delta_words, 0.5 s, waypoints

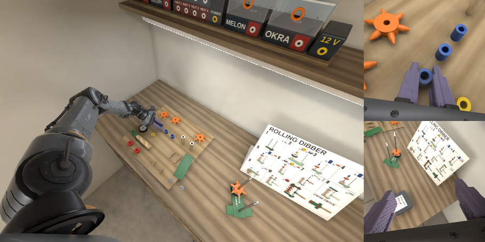R 536 284 -210, -9 69 72, 85 -32 42, 94. L -140 808 576, 70 70 -14, -19 0 -98, 21. Base. Camera 837, 0 79 61, 100 0 0

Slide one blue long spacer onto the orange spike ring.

L right 6 up 30 near 5 tipaway 0 close 11 B500500500
